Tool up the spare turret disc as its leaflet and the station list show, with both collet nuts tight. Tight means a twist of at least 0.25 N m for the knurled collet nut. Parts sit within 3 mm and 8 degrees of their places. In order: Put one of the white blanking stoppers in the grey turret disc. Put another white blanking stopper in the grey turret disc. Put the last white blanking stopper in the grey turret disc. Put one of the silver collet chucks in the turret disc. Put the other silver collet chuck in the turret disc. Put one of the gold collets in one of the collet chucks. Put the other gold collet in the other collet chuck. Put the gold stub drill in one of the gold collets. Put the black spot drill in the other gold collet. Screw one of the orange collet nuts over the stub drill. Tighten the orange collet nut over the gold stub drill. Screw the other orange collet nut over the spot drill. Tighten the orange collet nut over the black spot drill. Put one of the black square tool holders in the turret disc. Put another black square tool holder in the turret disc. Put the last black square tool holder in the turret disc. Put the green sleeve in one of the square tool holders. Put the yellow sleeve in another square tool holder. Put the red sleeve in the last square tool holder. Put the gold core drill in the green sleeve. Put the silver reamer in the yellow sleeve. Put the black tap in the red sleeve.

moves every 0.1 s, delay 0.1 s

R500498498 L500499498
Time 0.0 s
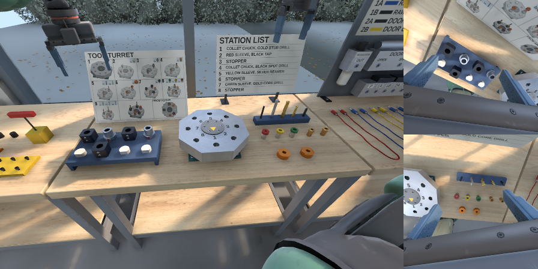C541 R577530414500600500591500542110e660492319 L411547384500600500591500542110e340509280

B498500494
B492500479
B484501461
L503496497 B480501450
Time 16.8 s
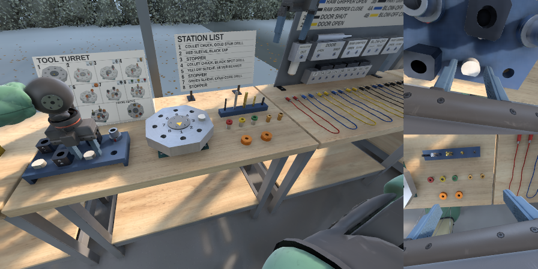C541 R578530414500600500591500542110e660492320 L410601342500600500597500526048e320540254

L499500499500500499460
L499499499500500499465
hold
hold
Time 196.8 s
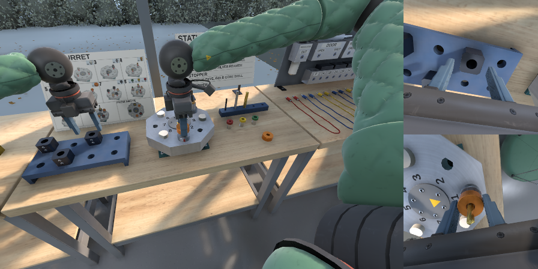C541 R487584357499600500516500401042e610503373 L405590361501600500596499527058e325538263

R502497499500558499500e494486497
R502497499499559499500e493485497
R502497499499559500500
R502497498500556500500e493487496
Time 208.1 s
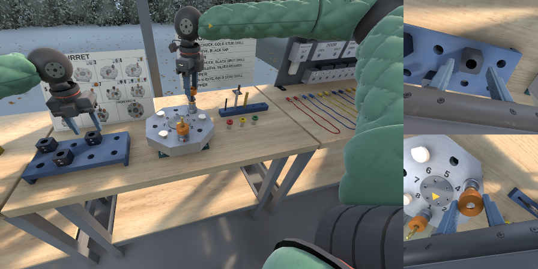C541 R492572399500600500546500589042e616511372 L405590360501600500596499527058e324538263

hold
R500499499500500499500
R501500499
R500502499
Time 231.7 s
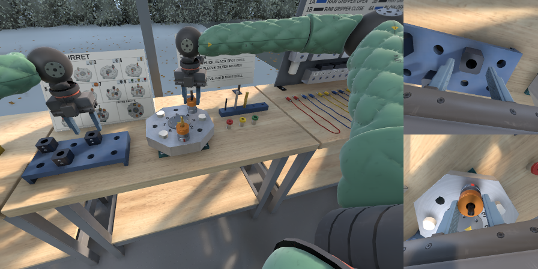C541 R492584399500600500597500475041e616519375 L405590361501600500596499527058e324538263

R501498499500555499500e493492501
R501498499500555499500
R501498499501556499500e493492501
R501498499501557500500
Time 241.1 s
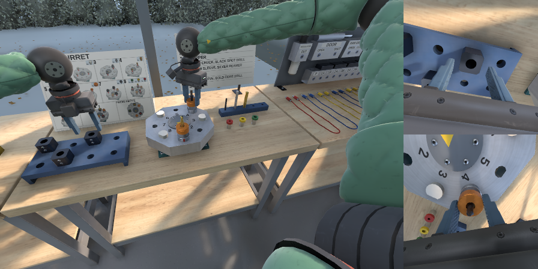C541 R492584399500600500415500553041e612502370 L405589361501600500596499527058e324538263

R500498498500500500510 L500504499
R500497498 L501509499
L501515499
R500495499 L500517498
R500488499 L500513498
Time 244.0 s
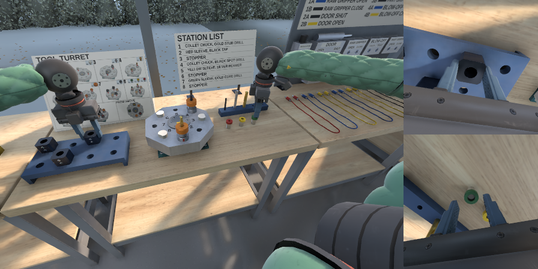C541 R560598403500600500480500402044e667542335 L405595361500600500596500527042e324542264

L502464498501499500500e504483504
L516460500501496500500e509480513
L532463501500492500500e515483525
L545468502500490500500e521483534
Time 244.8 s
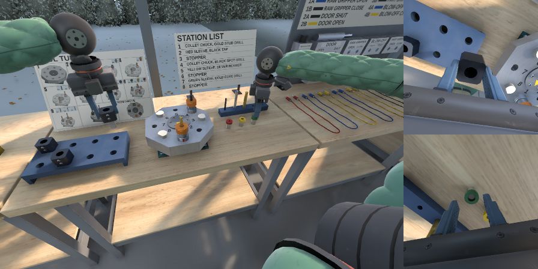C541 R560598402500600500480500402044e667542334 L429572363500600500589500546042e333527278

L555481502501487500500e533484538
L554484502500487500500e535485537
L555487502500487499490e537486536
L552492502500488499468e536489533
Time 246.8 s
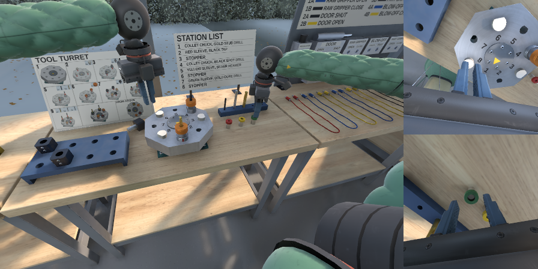C541 R560598402500600500480500402044e666541335 L459566369501600497583500556021e354518300

L471517526494536497526e500527508
L470518526493537498500e504524510
L470518525493537500500e507522512
L470521525494537501500e510521514
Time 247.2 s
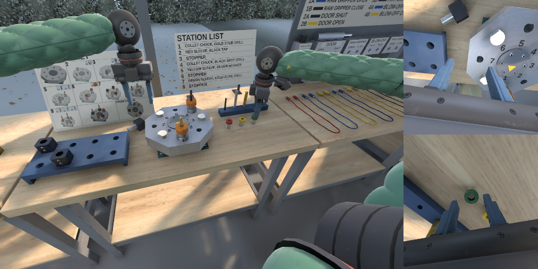C541 R560598402500600500480500402044e667541334 L447573379502599487600499509058e352528302

L472524524494537501500e513505513
L475529522494537502500e516498514
L483529516495534503500e517501515
L490531511496531503500e516511516
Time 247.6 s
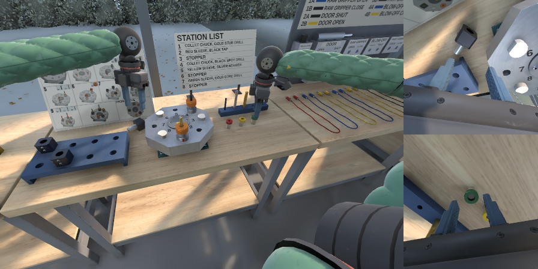C541 R560598402500600500480500402044e667542334 L437584389491598480591499459058e356531305

L494526507497523503500e513512513
L497518504498516502500
L498507501500509501500
L499501499
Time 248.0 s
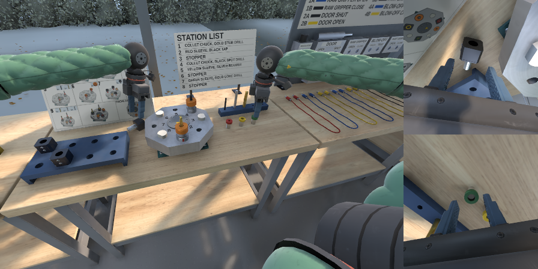C541 R560598402500600500480500402044e667542334 L435594392482596479575499434058e359534309

hold
hold
L500510500500499500500
L501521501
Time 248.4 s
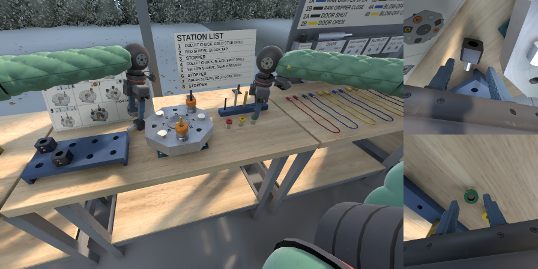C541 R560598402500600500480500402044e667542334 L434594392482596480574500433058e359534309

L501526502500498500500
L500521501
L500512500501499499500
L500504499
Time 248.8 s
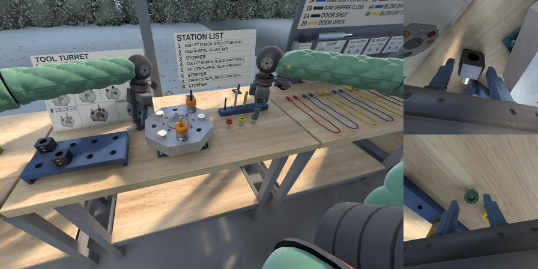C541 R560598402500600500480500402044e667541334 L435604393482596479575500434058e360540310

L500499499
hold
L500499499500500500460
L499499499500500500460
L499499499500500500460
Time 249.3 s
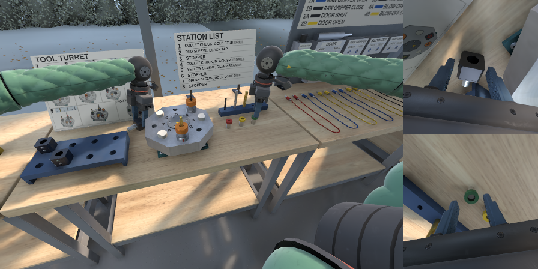C541 R560598402500600500480500402044e667542334 L435605393483596480575500434058e360541310

hold
L500498498500500500460
L500498498501500500490
L500498499500500500490
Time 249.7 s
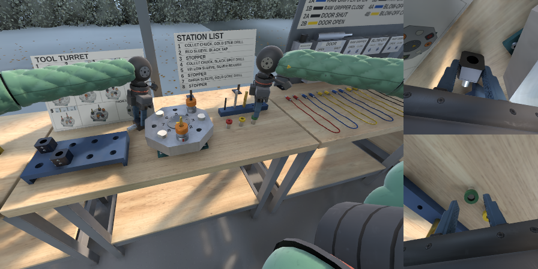C541 R560598402500600500480500402044e667542334 L435605393483596480575500434042e360541310

L500498499500500500490
hold
hold
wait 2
L500493499e505498504
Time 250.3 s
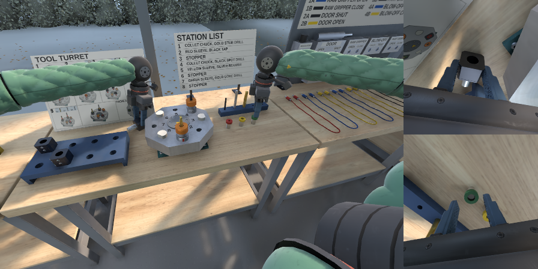C541 R560598402500600500480500402044e667542334 L435605393483596480575500434042e360541310

L500487499e505493503
L499476499
L499469498501501499500
L501464501507504494500
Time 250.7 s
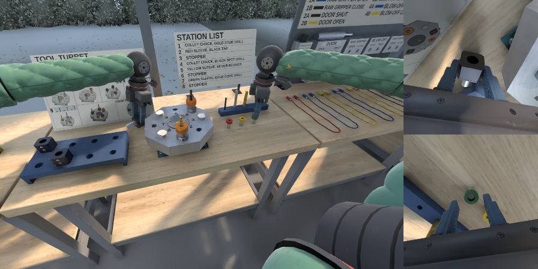C541 R560598402500600500480500402044e667541334 L435599393483597480575500434042e360537310

L503467502513507488500
L503467503517509482500
L505464503519510478500e470512473
L508462504520511476500e471518473
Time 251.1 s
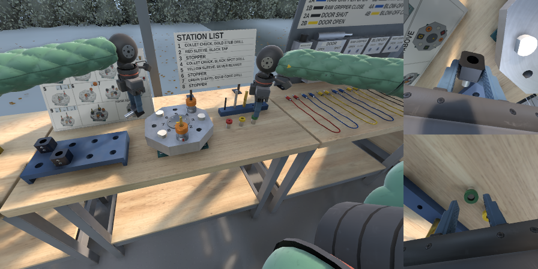C541 R560597402500600500480500402044e667541334 L436586395500600500568500427042e352536303

L514461504520512475500e475524476
L522467504519512475500e483532484
L530471504518511474500e489538490
L536480504516511473500e495545495
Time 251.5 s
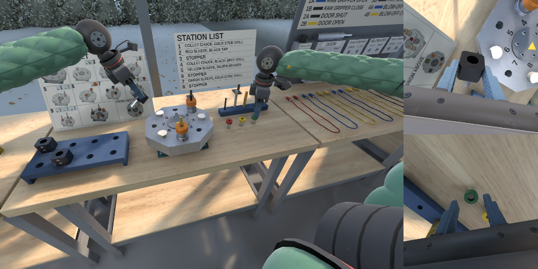C541 R560598402500600500480500402044e667542334 L444573397536590524555500417042e341544292

L539485504515511472500
L541492503514511472500
L541495502513512471500
L537503502512512471500
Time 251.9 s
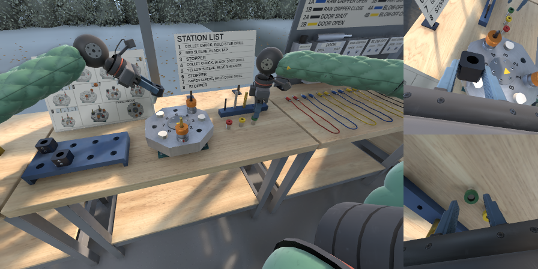C541 R560599402500600500480500402044e667542334 L460569399570564532541500409042e340564291

L531509502511511472500e524582502
L522514501508508477500e524570500
L514514500505505483500e521556498
L507511499503503490500e516536499
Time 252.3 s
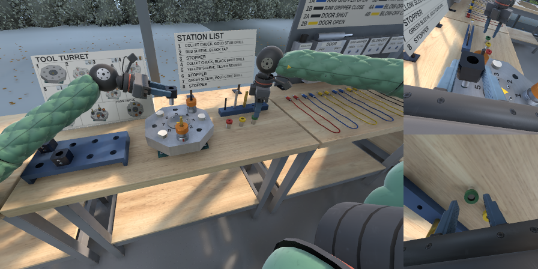C541 R560598402500600500480500402044e667542334 L470572400590534528529500404042e347592291

L497501501500500500500
hold
hold
hold
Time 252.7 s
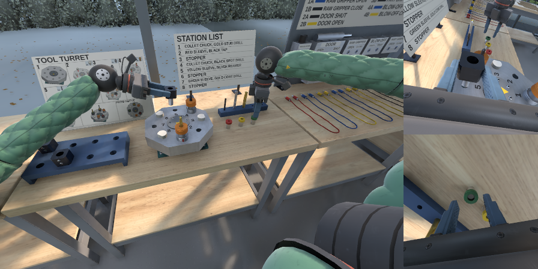C541 R559598403500600500480500402044e666541335 L469572401590535528529501404042e347593291

hold
L499498499500500500500e501497503
Le499491503
Le497487502
Le498489502
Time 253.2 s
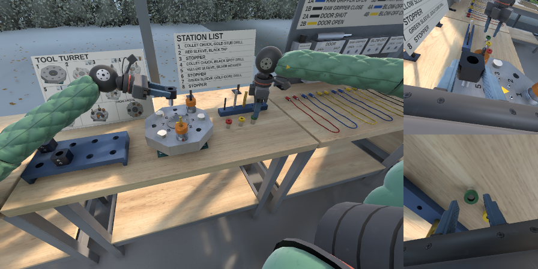C541 R560598403500600500480500402044e666541335 L469572401589535528529501404042e346591291

hold
hold
hold
hold
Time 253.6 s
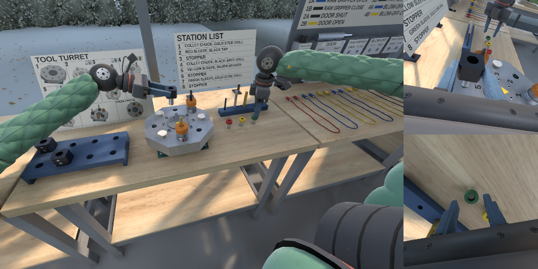C541 R560598402500600500480500402044e667542334 L470572400589535528529501404042e345587290

L500498498500500500500e501495503
Le495479502
Le491467501
Le491462501
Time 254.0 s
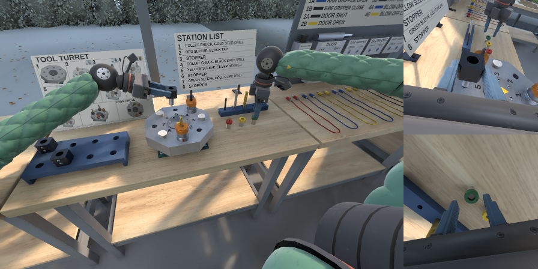C541 R560598402500600500480500402044e667542334 L470572400589536527529501404042e344583290

Le493463501
Le495462502
Le496465501
Le499466503
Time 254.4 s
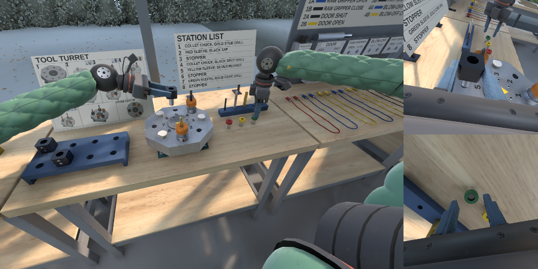C541 R560598402500600500480500402044e667542334 L470572400589536528529501404042e340566289

L499497499e501468503
Re496495505 Le503470502
Le503469503
Le504472503
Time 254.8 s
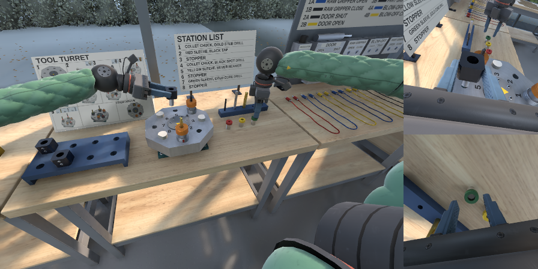C541 R560599402500600500480500402044e667541334 L470572400589536528529501404042e338551289

Le506472505
Le506476505
Re497499505 Le507475504
Le508478505
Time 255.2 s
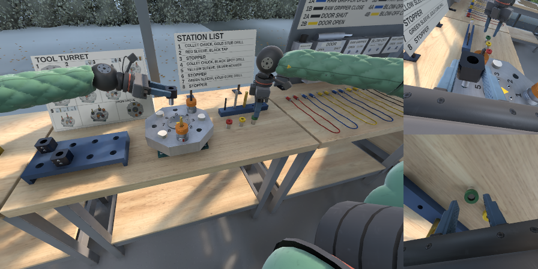C541 R560598402500600500480500402044e667541334 L470572400589536528529501404042e339538289

Le507486505
hold
hold
hold
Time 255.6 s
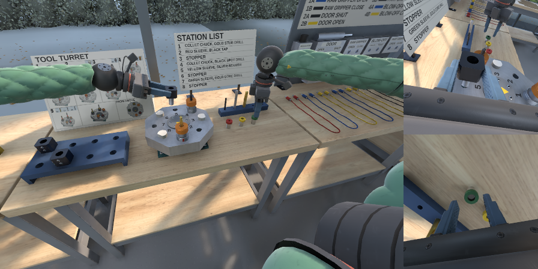C541 R560598402500600500480500402044e667541334 L470572400589536528529501404042e341529289

L501502498501501496500
L504507499501503494500e499544508
L505511499501502492500
L504508500502501493500
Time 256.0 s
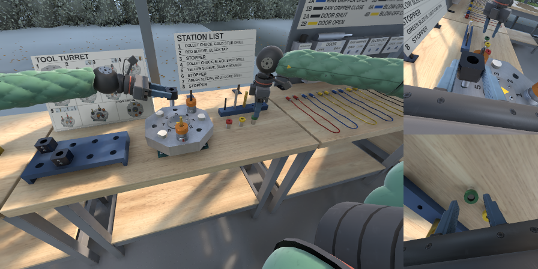C541 R560598402500600500480500402044e667542334 L471574401591532526528500404042e340536290

L502504498502500495500e501534504
L501500498e503523505
Le502514503
L500498498500500499500
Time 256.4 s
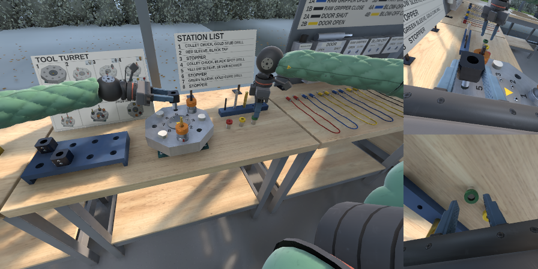C541 R560598402500600500480500402044e667542334 L472577401593526526527500404042e339548290

hold
L499497499
hold
hold
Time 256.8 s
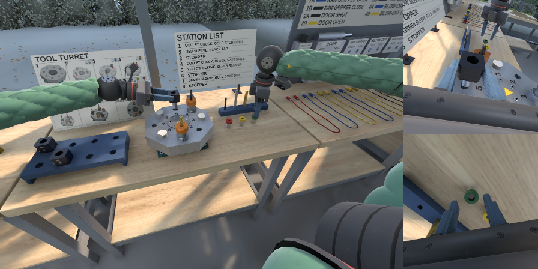C541 R560598402500600500480500402044e667541334 L472577401593526526527500404042e339549290

hold
L499498499e502509503
L499499499e502513504
Re496497505 L499500499e503516503
L499501499e503516504
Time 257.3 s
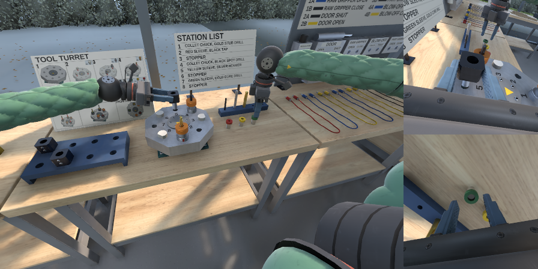C541 R560598402500600500480500402044e667541334 L472577401593526526527500404042e339550290

Re497497505 L499500499e502517504
L499501498e503519503
L500499498e503515503
L500503498e504517504
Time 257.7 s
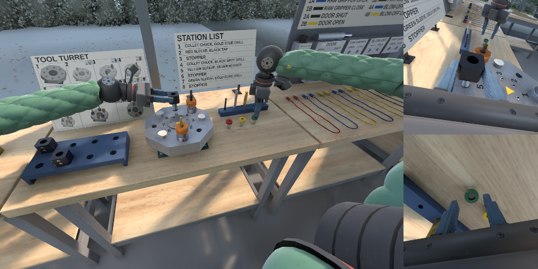C541 R560598402500600500480500402044e667542334 L472579401593526526527500404042e339555290

L500502499e505519505
L499503499e503518502
L499503498e504518503
L499503498e505517504
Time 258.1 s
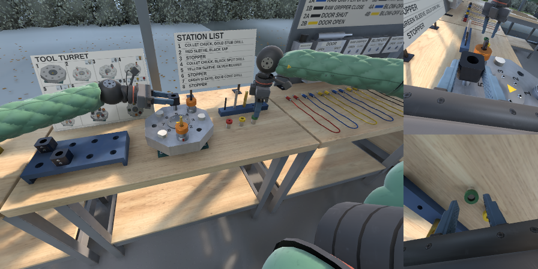C541 R560598402500600500480500402044e667542334 L472581401593526526527500404042e339560290

L499504498e505518504
L499503499e504519502
L499503499e505518503
L499503498e505517503
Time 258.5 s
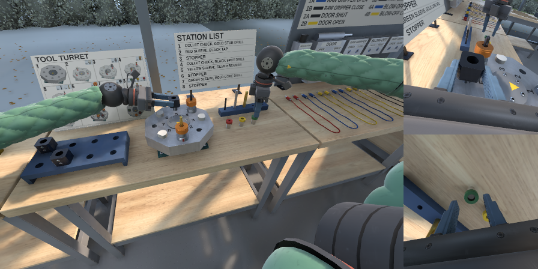C541 R560598402500600500480500402044e667542334 L472583401593526526527500404042e339566289

L499504498e505517503
L499504498e505519502
L499503499e506519503
L499503499e505517502
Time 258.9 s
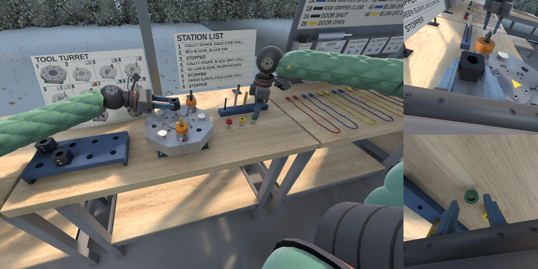C541 R560598402500600500480500402044e667542334 L472585401593526526527500404042e340571289

L499504498
L499503498
L499503498
L499498499
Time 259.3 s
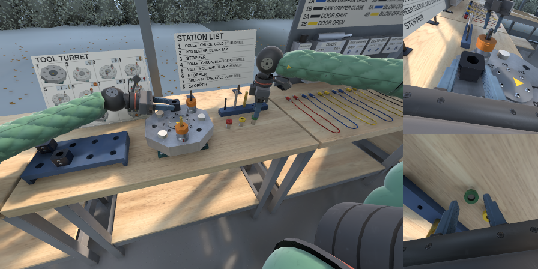C541 R560598402500600500480500402044e667542334 L472587401593525526527500404042e340574289

hold
hold
L499496498
hold
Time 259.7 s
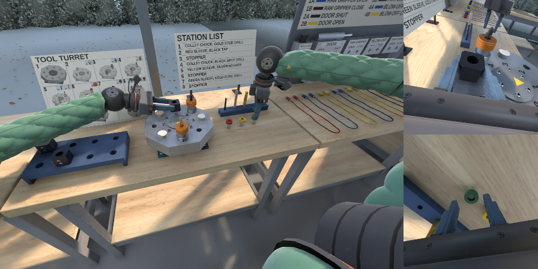C541 R560598402500600500480500402044e667542334 L472587401593526526527500404042e340574289

hold
Le503499504
Le502489505
Le501479506
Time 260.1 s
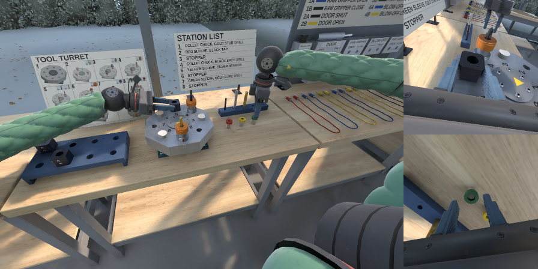C541 R560598402500600500480500402044e667542334 L472587401593526526527500404042e340574289

Le501476506
Le502474507
Le503475507
Le504478507
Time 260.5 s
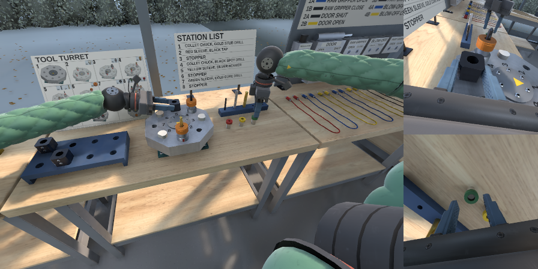C541 R560598402500600500480500402044e667541334 L472587401593525526527500404042e339563290

Le504483506
hold
hold
hold
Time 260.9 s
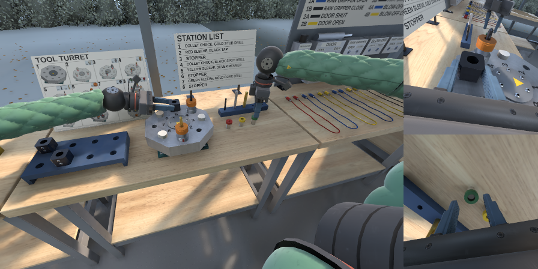C541 R560598402500600500480500402044e667542334 L472587401593526526527500404042e340555290

L499500499
L500502499e503514503
L500502499e504517504
L500502499500500500512e504517504
hold
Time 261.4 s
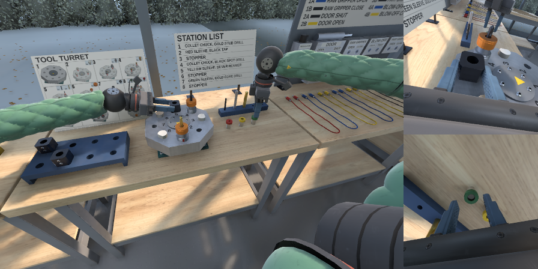C541 R560598402500600500480500402044e667542334 L472588401593526526527500404042e340557291

hold
hold
L499499498
L498498498
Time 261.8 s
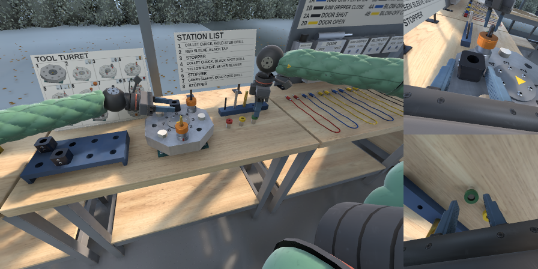C541 R560597402500600500480500402044e667542334 L472588401593526526527500404054e340558291

L496496498e501510500
L489488496499500504500e498502497
L482481494498499508504e494487493
L481476494496495515500e496460496
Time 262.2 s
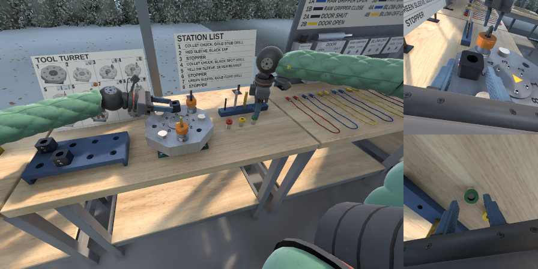C541 R560598402500600500480500402044e667542334 L469586400592529526527500404054e339560289

L485474496494491520500e501435499
L485472495492487522500e505423498
L480470492491484522500e507421492
L472471487490483521500e506430486
